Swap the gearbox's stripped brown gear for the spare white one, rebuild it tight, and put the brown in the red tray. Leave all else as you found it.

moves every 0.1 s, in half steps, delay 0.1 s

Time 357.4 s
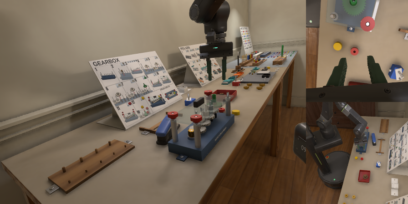C516 R562538425500600500404500527038e582412362

R522574520502398500500
R511580507502398498500
R502580502502400498500
R500572498500412500500
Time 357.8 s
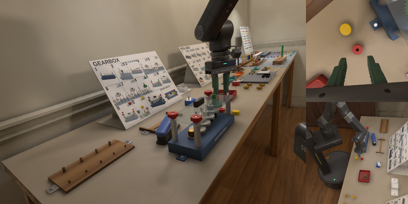C516 R566555430500600500411500454038e578420375

R500558498500430500500
R500532498502460500500
hold
R502498498
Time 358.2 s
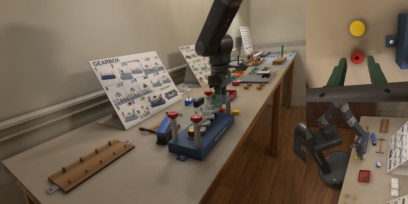C516 R566565430500600500438500422038e574427382

hold
hold
hold
R500514498
R500526500
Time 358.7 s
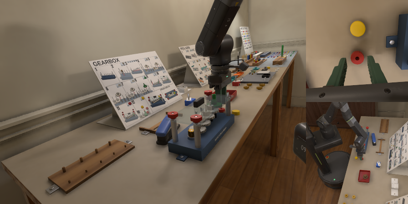C516 R566565430500600501438501422038e574427382

R500528500
R500518498
R502510498500500502500
R502504498
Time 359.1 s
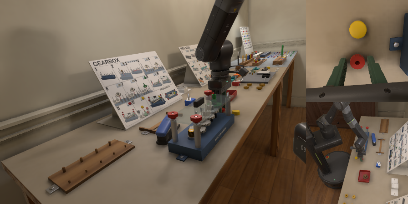C516 R566570430500600500438501422038e572430385

hold
hold
R500498498500500500478
hold
hold
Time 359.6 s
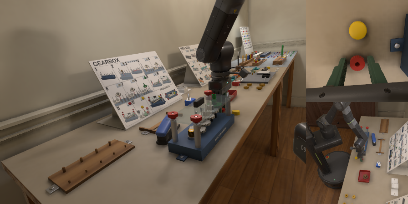C516 R566571430500600500438500422038e572430386

hold
hold
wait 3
R502478498500494500500
R502454498500484500500
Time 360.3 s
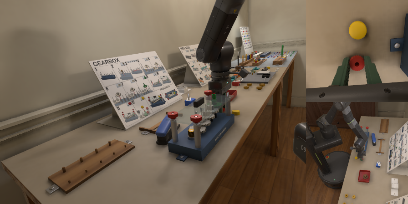C516 R566571430500600500438500422026e572430386

R500434498500452500500
R500424498500420500500
R500420496500404500500
R501420492500402500500
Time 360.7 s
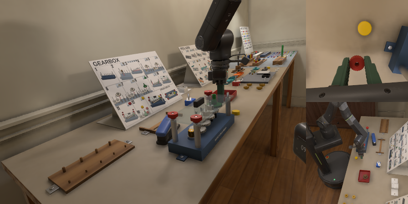C516 R566558430499600500468500405026e576423378

R498420484500400500500
R497424474500400500500
R496436458502402498500
R494448446502402500500
